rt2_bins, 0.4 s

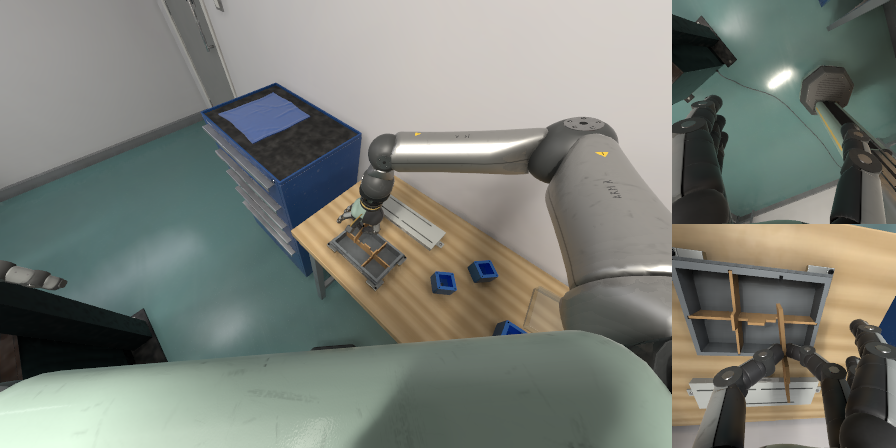R 517 -119 112, 11 3 -99, 64 76 9, 0, tips 0 -8 143, 23 78 145, 0 6 145, -23 81 144. L 266 474 407, 0 0 -100, 0 -100 0, 126, tips 0 76 145, 23 -74 147, 0 -74 147, -23 -74 147. Base. Camera 125 -3 720, 56 -4 -83, -7 -100 0

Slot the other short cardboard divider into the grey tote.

0 117 138 110 129 127 101 255 128 128 128 128 128 128 128 128 128 128 128 128 128 128 128 128 128 128 0 128 128 128 128 128 128 128 128 128 128 128 128 128 128 128
